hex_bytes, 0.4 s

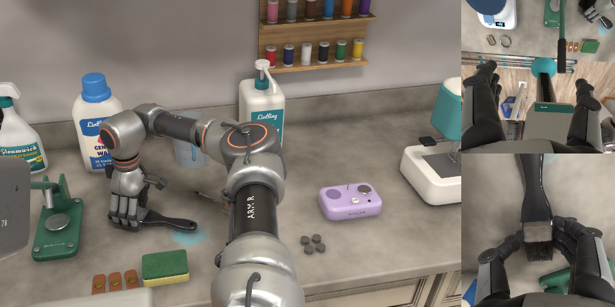R -237 741 792, 0 100 0, -30 0 -95, 45, tips 0 -31 144, 23 31 147, 0 31 147, -23 30 146. L -448 351 555, 0 100 0, 98 0 18, 126, tips 0 76 145, 23 -74 147, 0 -74 147, -23 -74 147. Base. Camera 1670, -1 58 81, 100 1 0

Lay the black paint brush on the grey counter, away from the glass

80C7F57888008008009C18006B48638008DF82F8008D382D8008CB827800800800800800800000800800800800800800800800800800800800800800800
